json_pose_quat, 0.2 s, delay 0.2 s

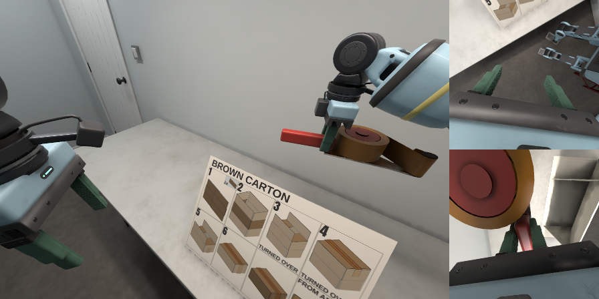R 570 -261 1120, -1 0 -100, -94 35 1, 22. L 336 208 1122, 3 -17 -98, -98 -19 0, 80. Base. Head 0 34. Camera 188 1 1364, 83 0 -56, 0 -100 0
{"right": {"position": [0.570, -0.261, 1.120], "rotation": [0.004, 0.570, -0.821, -0.003], "gripper": 0.022}, "left": {"position": [0.336, 0.208, 1.122], "rotation": [0.055, 0.769, -0.633, 0.068], "gripper": 0.080}, "base": [0.000, 0.000, 0.000], "head": [-0.001, 0.599]}

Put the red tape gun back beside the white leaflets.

{"right": {"position": [0.569, -0.262, 1.122], "rotation": [0.003, 0.570, -0.822, 0.001], "gripper": 0.000}, "left": {"position": [0.335, 0.208, 1.123], "rotation": [0.055, 0.769, -0.633, 0.067]}, "base": [0.005, 0.000, 0.028], "head": [-0.002, 0.600]}
